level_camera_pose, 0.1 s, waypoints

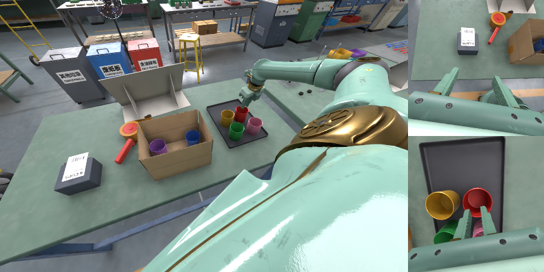R 221 476 584, -9 98 15, 86 0 51, 20. L -441 273 15, -7 82 57, 99 0 13, 70. Base. Head -42 52. Camera 1358, 0 79 62, 100 0 0
R555619396491598515586500551020 L390568254493582557599500513070 B500500500 E500500

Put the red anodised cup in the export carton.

R555623397491598515586500551020 E501500
